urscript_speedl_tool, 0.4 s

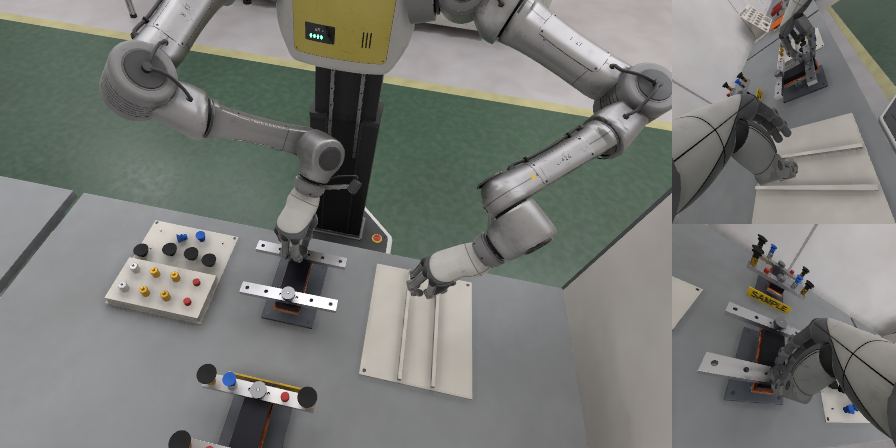R -40 759 490, 1 100 0, -52 1 -85, 20, tips 15 31 134, 26 69 135, 6 66 135, -11 47 60. L 240 726 388, 0 100 0, 98 0 18, 40, tips 14 -23 134, 26 -79 135, 7 -79 135, -11 -43 71. Base. Camera 860, 4 80 60, 100 -5 0

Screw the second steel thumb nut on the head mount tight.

speedl(in_tool([-0.003, -0.002, 0.001, 0.00, -0.02, 0.51]), a=5) # right
rq_move(242) # right
set_thumb([-0.002, 0.000, 0.002]) # right
set_index([0.000, 0.000, 0.000]) # right
set_middle([0.000, 0.000, 0.000]) # right
set_ring([0.000, 0.000, 0.000]) # right
speedl(in_tool([-0.001, 0.001, 0.001, 0.00, 0.00, 0.00]), a=5) # left
rq_move(158) # left
set_thumb([0.000, 0.000, 0.000]) # left
set_index([0.000, 0.000, 0.000]) # left
set_middle([0.000, 0.000, 0.000]) # left
set_ring([0.000, 0.000, 0.000]) # left
set_base([0.000, 0.000, 0.000])
